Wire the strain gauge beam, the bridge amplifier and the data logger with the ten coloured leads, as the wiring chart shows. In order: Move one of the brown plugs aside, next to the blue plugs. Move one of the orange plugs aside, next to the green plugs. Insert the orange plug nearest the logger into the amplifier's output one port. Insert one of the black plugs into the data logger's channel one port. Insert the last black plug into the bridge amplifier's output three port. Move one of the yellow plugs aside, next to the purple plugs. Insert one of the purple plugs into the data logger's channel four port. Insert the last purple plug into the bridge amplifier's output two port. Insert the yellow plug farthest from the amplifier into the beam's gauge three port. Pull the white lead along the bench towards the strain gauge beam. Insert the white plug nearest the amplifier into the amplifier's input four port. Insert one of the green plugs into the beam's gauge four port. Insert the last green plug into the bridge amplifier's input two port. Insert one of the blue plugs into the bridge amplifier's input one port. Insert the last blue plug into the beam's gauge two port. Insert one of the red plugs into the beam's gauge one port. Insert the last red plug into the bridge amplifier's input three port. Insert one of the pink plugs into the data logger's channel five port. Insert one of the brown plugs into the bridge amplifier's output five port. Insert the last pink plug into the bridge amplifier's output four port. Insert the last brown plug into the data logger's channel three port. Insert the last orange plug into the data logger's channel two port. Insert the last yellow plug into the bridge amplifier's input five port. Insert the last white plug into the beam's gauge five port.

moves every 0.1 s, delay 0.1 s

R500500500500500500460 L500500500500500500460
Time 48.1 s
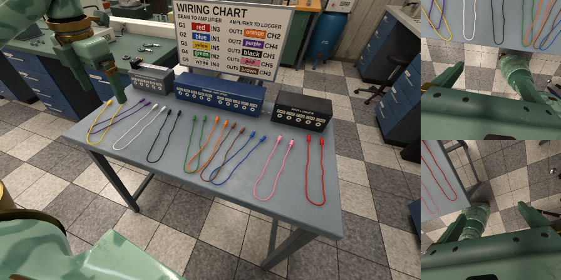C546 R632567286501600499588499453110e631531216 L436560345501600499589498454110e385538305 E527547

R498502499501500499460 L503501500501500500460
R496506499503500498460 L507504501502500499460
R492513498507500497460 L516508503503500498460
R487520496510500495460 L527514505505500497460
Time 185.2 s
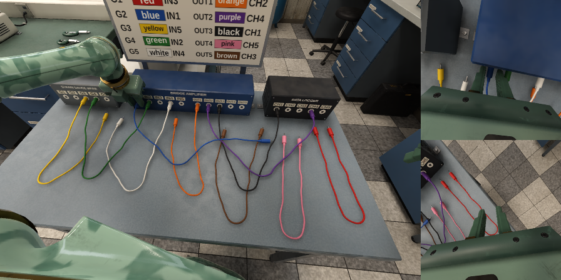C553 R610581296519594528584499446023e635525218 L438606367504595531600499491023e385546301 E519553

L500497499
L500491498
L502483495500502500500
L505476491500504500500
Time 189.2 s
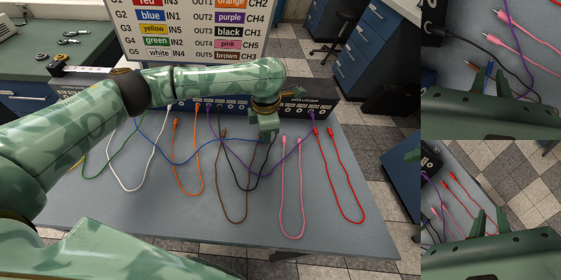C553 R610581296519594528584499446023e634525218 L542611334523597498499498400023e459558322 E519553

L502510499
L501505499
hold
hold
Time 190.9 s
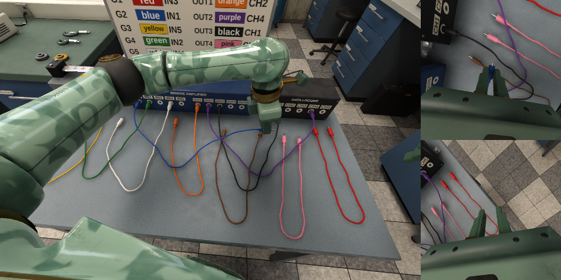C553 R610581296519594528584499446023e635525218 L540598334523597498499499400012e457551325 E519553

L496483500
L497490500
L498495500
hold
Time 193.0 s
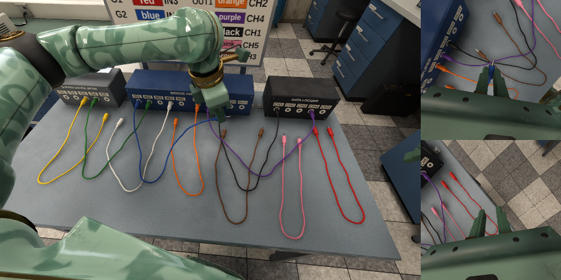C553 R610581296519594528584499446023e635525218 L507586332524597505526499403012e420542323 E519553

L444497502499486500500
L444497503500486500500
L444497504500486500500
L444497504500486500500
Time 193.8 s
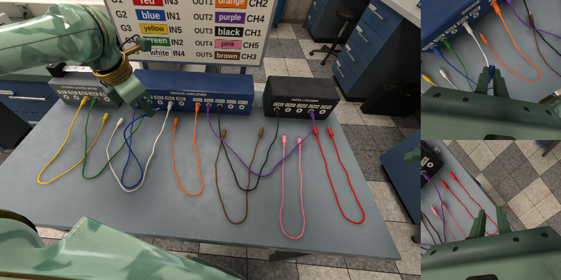C553 R610581296519594528584499446023e635525218 L457584335521597515564498423012e382538297 E519553

L444501510501486500500
L446502512500486500500
L447503514500486500500
L446504515501486500500
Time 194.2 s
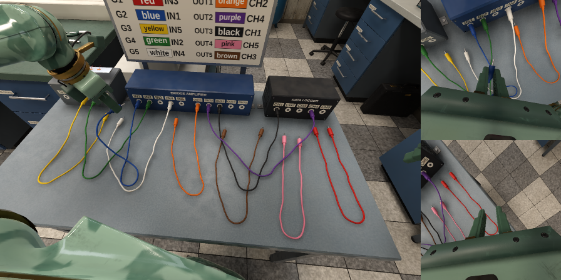C553 R610581296519594528584499446023e635525218 L433585340518596520579498438012e372536280 E519553

L445506517501486501500
L445506518501486501500
L447505519501487500500
L448504519501487500500
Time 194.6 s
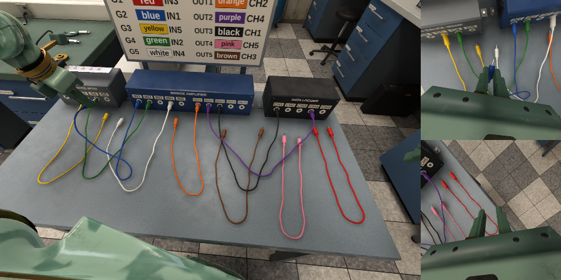C553 R610581296519594528584499446023e635525218 L410587347514596524590498456012e369534272 E519553

L448505518501486501500
L451507518501486501500e500503502
L458513517501488500500e501506507
L467519515501489500500
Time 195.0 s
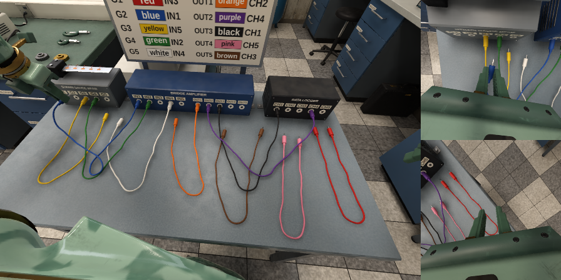C553 R610581296519594528584499446023e635525218 L388590355509596526597498475012e368534271 E519553

L480527512501490501500
L492532510501491501500
L499527512
L502519515
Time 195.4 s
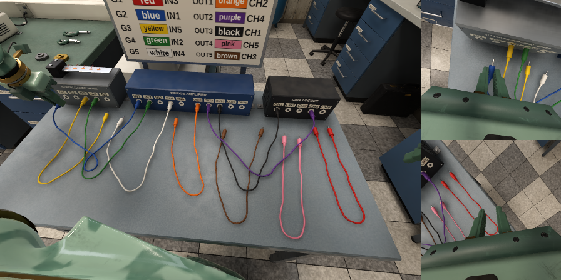C553 R610581296519594528584499446023e635525218 L378601360505596528599498489012e370536275 E519553

L503509514
L502503510
L501500505
hold
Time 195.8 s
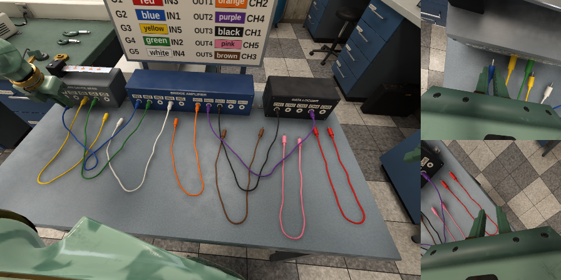C553 R610581296519594528584499446023e635525218 L379606365504596529600498490012e372538281 E519553

L501499500500499500500
hold
hold
L501500503501501500500
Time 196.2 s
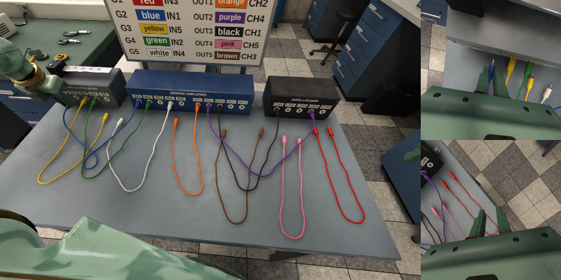C553 R610581296519594528584499446023e635525218 L379606366504596529600498491012e372538281 E519553

L501500507
L501500511501500500500
L501500512
L502499513
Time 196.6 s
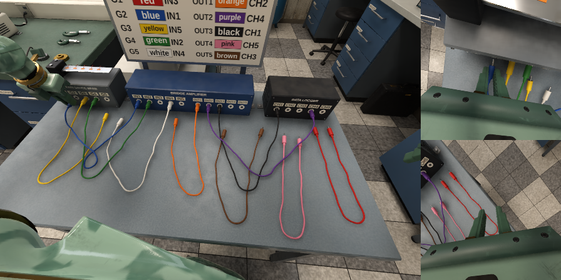C553 R610581296519594528584499446023e635525218 L379606369504595529600498491012e373539284 E519553

L501499513
L501499510
hold
L500499501
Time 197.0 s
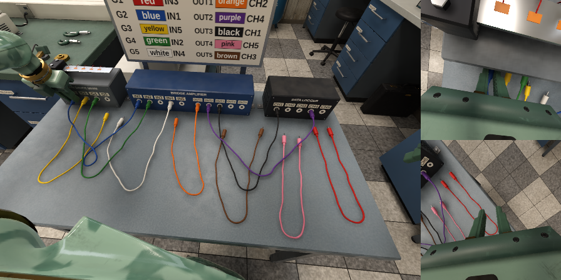C553 R610581296519594528584499446023e635525218 L380606373504596528600498491012e375540288 E519553

L500499497
L500499497
hold
hold
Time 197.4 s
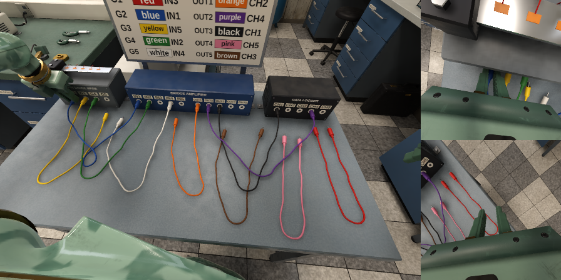C553 R610581296519594528584499446023e635525217 L380606372504595530600499491012e375539286 E519553

L501499497500501500514
L501499497500501500511
L500499498500500500500
L499499500
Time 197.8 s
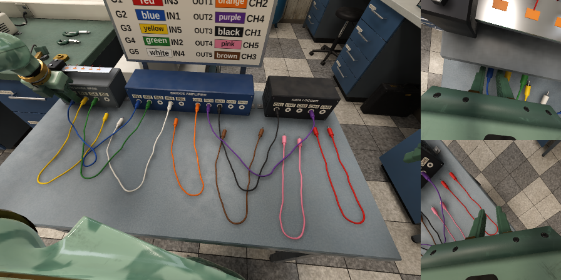C553 R610581296519594528584499446023e635525218 L380606372504595530600499490023e374539286 E519553

L499496499
L500490497
L502483494
L506477492
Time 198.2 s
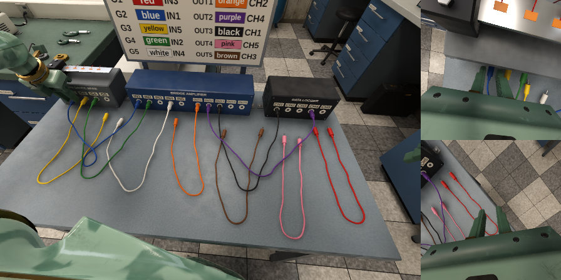C553 R610581296519594528584499446023e635525218 L380604371504595530600499491023e374539285 E519553

L516477491500499500500
L531484490
L544490489500499500500
L552493488500499499500
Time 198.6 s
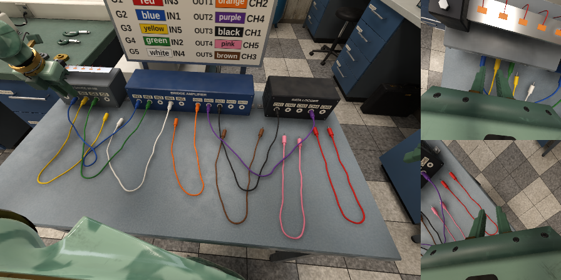C553 R610581296519594528584499446023e635525218 L387596367504595530600499492023e372537281 E519553

L556494487500498499500
L557493488
L557493489500499500500
L557493489500499500500
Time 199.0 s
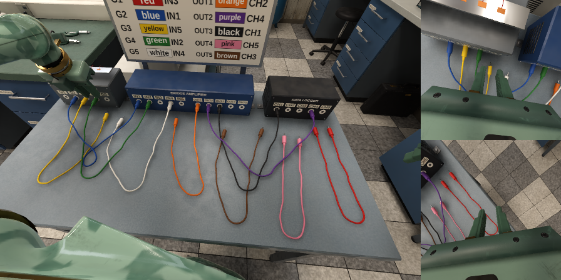C553 R610581296519594528584499446023e635525218 L407593363503595531600499494023e373537284 E519553

L557495488500498500500e514503524
L557497489e518501528
L557498491500499499500
L555498492500499499500
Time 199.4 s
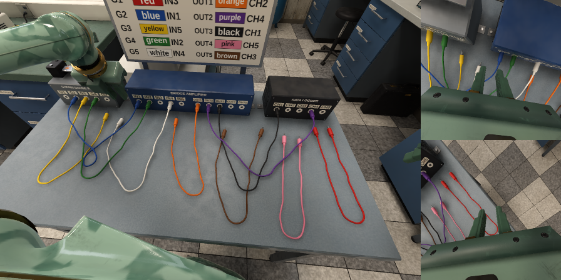C553 R610581296519594528584499446023e635525218 L434591358502595532600499496023e380538294 E519553

L555498492500498500500
L557498493
L558499494500499499500
L558501495501499499500
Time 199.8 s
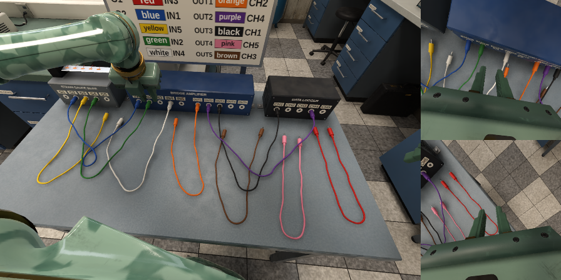C553 R610581296519594528584499446023e635525218 L455590355501595532600499499023e393539308 E519553

L558501495501498500500
L557501495
L556501496500499499500
L556501498501499499500
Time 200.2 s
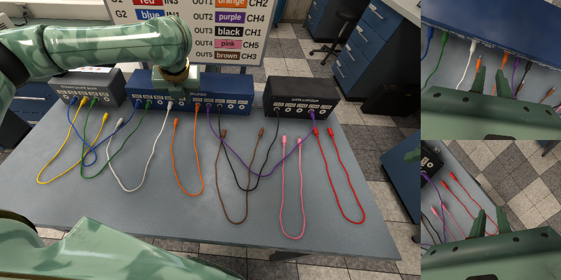C553 R610581296519594528584499446023e635525218 L480590353500595532600499501023e413539321 E519553

L556502499501499500500
L555503499501498500500
L556504499
L556504499501499499500
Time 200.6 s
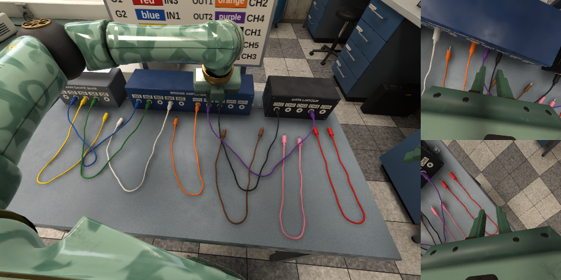C553 R610581296519594528584499446023e635525218 L507592352499594533600500504023e437539327 E519553

L553503500501499499500
L550504501501499499500
L543504501
L535503501500499499500
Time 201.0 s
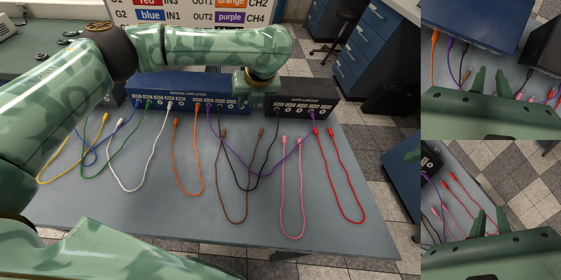C553 R610581296519594528584499446023e635525218 L531593352498594534600500506023e460540325 E519553

L525502501
L516501501501500499500
L508500501
hold
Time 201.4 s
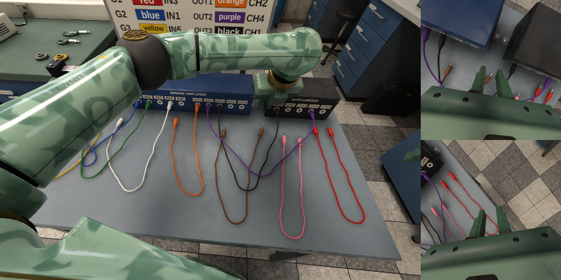C553 R610581296519594528584499446023e634525218 L543595352498594533600499507023e473541321 E519553

hold
hold
hold
hold
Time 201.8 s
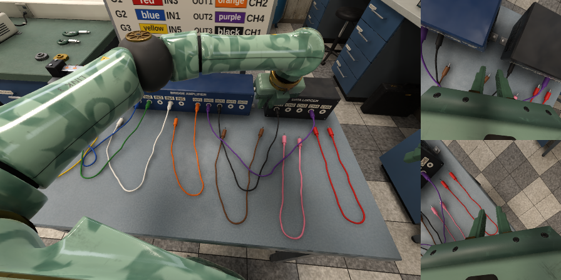C553 R610581296519594528584499446023e635525218 L543595352499594534600499507023e473541321 E519553

L500499501
hold
hold
hold
B501497495
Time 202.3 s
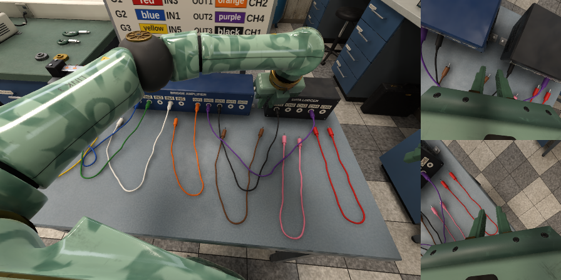C553 R610581296519594528584499446023e635525218 L543595353499594534600499507023e474541321 E519553

B504489481
B508479463
B511471450
B511468445
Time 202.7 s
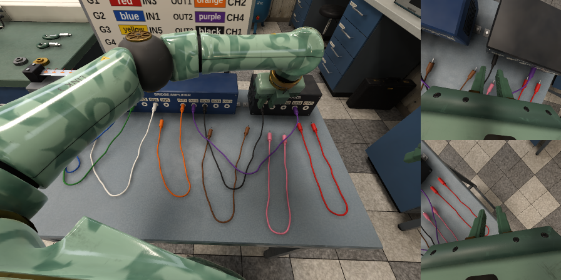C553 R610581296519594528584499446023e633525220 L544594352499594534600498507023e470541320 E519553

B510472451
B507481465
B503491484
hold
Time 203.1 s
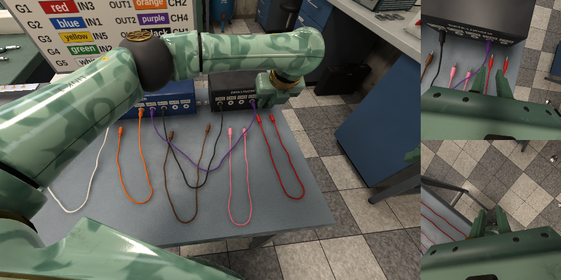C553 R610581296519594528584499446023e633525219 L543595353499594534600499507023e472541321 E519553

hold
hold
hold
hold
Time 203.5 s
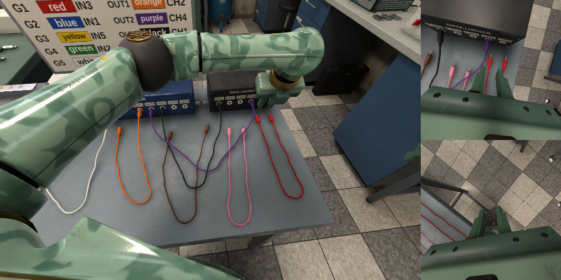C553 R610581296519594528584499446023e634525218 L543595353499594534600499507023e473541321 E519553

hold
E502500
E517500
E540500
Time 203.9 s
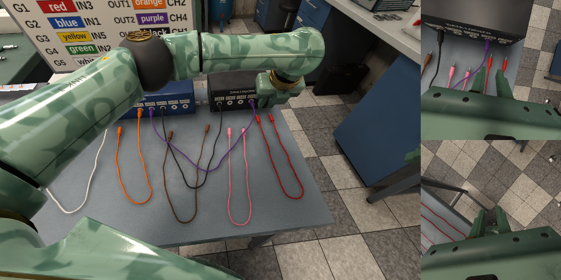C553 R610581296519594528584499446023e635525217 L544595352499594534600499506023e474541321 E519553

E558500
E558500
hold
hold
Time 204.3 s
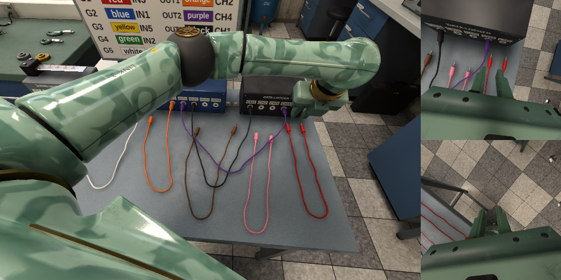C553 R622581271525594523570499429023e629525189 L569595340506594533599499485023e494541325 E532553

hold
hold
hold
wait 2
L501506500500499500500
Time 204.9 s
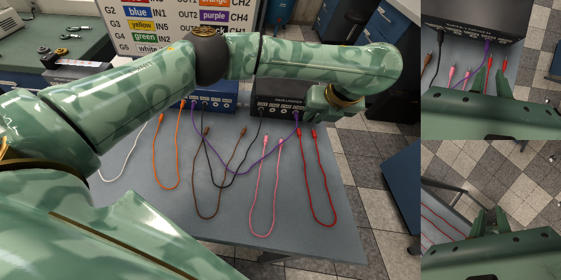C553 R623581266525594522567499426023e627525183 L574595337508594533598499481023e498541325 E534553

L502514501500498500500
L502527503500497500500
L502535505500497500500
L501535506500498499500
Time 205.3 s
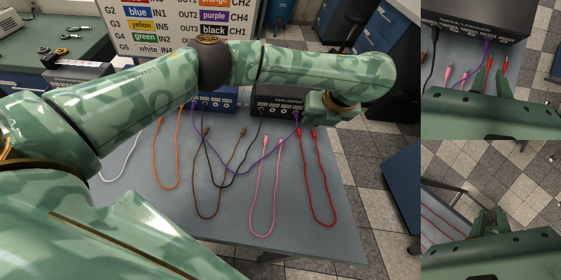C553 R623581266525594522567499426023e627525183 L574601338507594533599499483023e499545323 E534553

L500529506500499499500
L499521505
L499513503
L499506501
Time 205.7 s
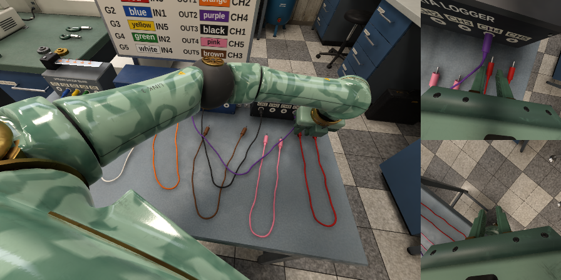C553 R623581266525594522567499426023e627525183 L575614341506594533599499486023e501552321 E534553

hold
hold
L500499500500500500478
hold
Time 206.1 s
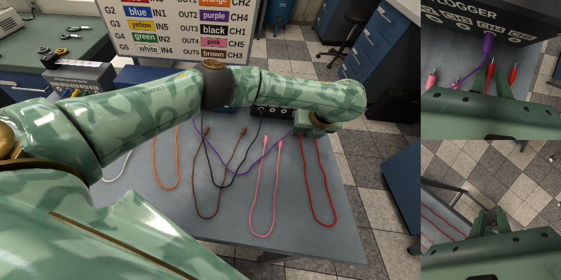C553 R623581266525594522567499426023e627525183 L575615341506594533599498485023e500553321 E534553

hold
hold
L500498500
L500493499
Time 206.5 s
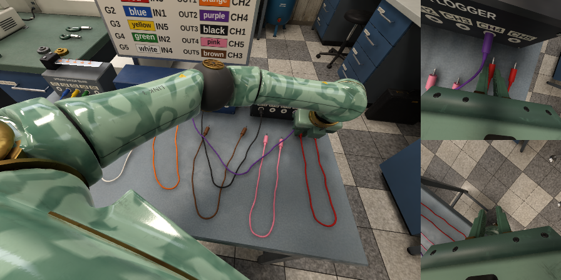C553 R623581266525594522567499426023e627525183 L575615341506594533599498485012e501553321 E534553

L499486497
L499473494501501500500
L498461493502502500500
L496454491503503500500
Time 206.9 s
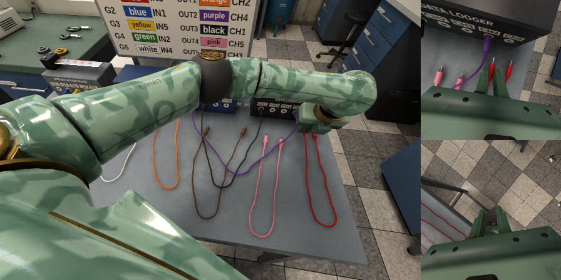C553 R623581266525594522567499426023e627525183 L575607339507594534599498484012e500550322 E534553

L494450490503504500500
L488450490504505500500e486467512
L481450489504506499500
L475451489504506499500
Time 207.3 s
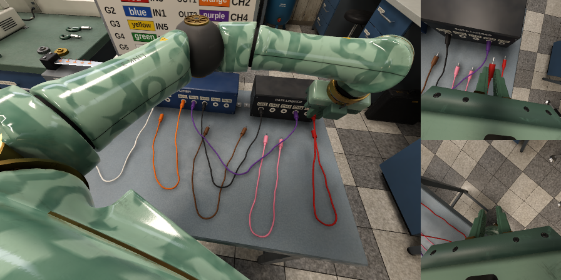C553 R623581266525594522567499426023e627525183 L571586335511591539597498477012e495538327 E534553

L473450488504506500500
L473450488504506500500
L473450489505506499500
L471450490505506499500
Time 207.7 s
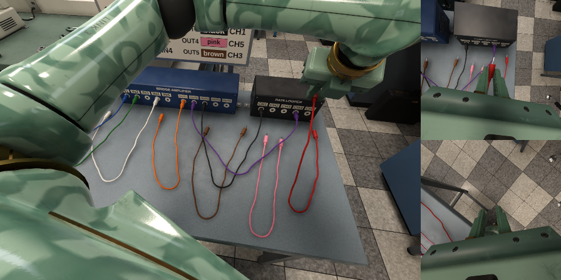C553 R623581266525594522567499426023e627525183 L559565330517588544595498468012e485523332 E534553

L471452490504506499500
L472450490504506499500e474470499
L474449490504506499500
L475450490504506499500
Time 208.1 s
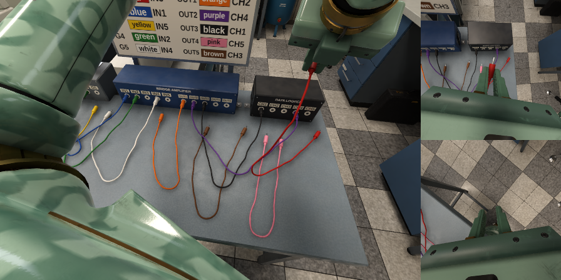C553 R623581266525594522567499426023e627525183 L548544326524585548591498459012e473509333 E534553

L474452490504506499500
L472452489504506498500e471474492
L470451490504506498500e470477491
L472453491504505498500e472479490
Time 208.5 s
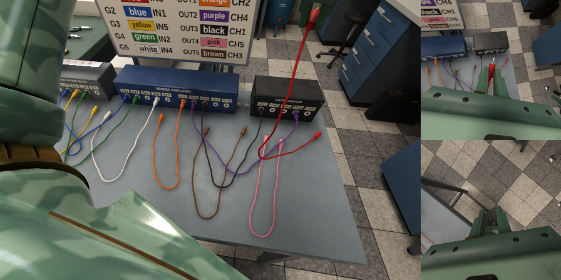C553 R623581266525594522567499426023e627525183 L536524322531581550587498450012e461497330 E534553

L476456491504505498500e476482489
L481464492503504499500
L485472494502503499500
L490480497
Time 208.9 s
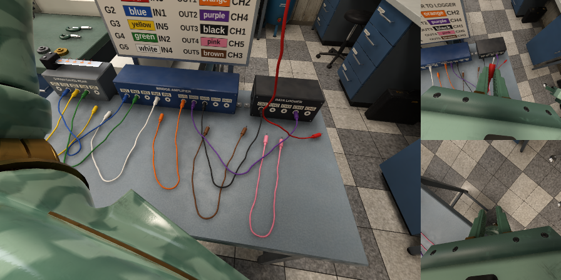C553 R623581266525594522567499426023e627525183 L526507318536577552583499444012e450489326 E534553

L494488497501501500500
L497494498
hold
hold
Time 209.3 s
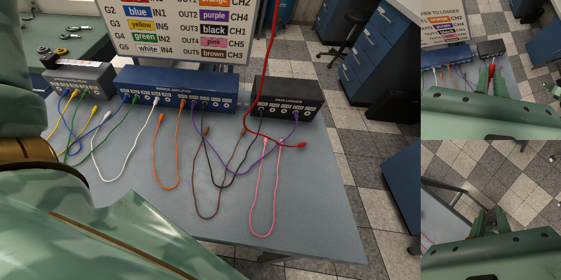C553 R623581266525594522567499426023e627525183 L524503317537577552582499443012e447487324 E534553

hold
hold
hold
hold
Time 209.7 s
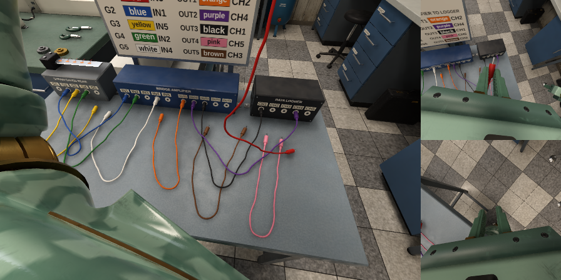C553 R623581266525594522567499426023e627525183 L524503317537577552582499443012e447487324 E534553

hold
hold
hold
hold
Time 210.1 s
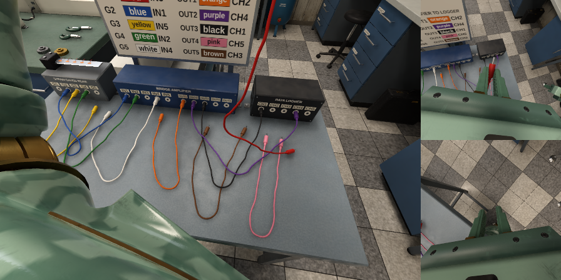C553 R623581266525594522567499426023e627525183 L524503317537577552582499443012e447487324 E534553

hold
B499503505
B497511517
B494521533
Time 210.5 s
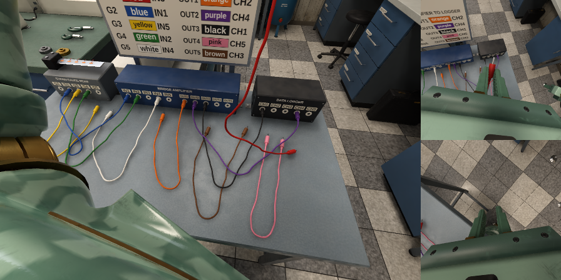C553 R623581266525594522567499426023e626525183 L524503317537577553582500443012e448487324 E534553

B492530547
B489538558
B487543566
B486545570
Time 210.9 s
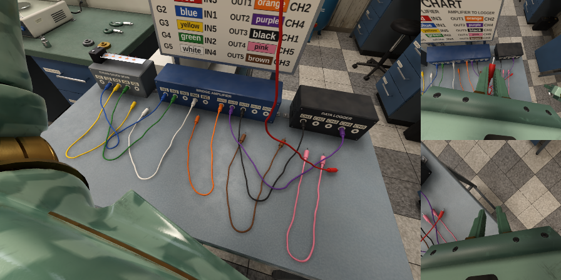C553 R623581266525594522567499426023e628525179 L524503317537577552582499443012e452487324 E534553

L498499499500500499500 B486545570
B487543567
B489537557
B492530547
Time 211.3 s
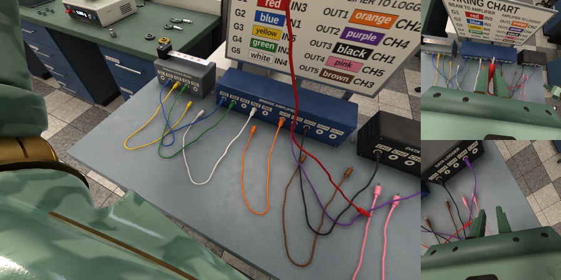C553 R623581266526594522567499426023e629525179 L524503317538576552582498443012e452487324 E534553

B495521532
B497511517
hold
hold
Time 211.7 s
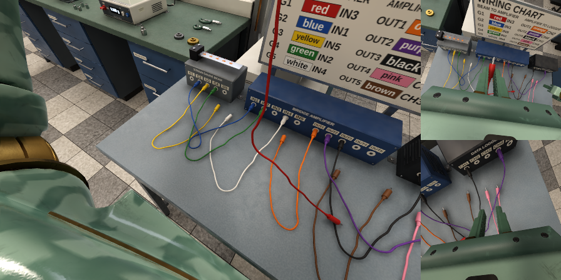C553 R623581266526594521567498426023e627525183 L524503317538576552582498443012e448487324 E534553

hold
hold
hold
hold
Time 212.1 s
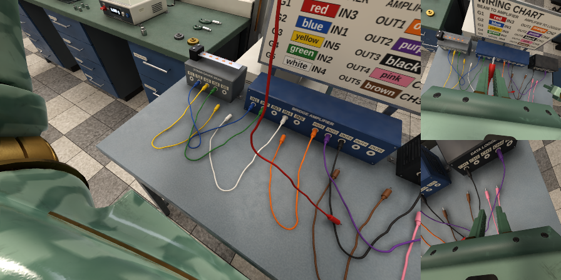C553 R623581266526594522567499426023e627525183 L524503317538576552582498443012e447487324 E534553

hold
hold
hold
hold
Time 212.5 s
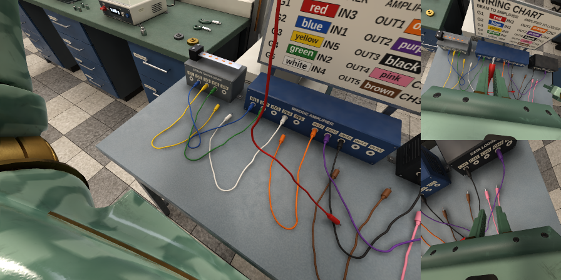C553 R623581266525594522567499426023e627525183 L524503317538576552582499443012e447487324 E534553

hold
E496500
E477500
E446500
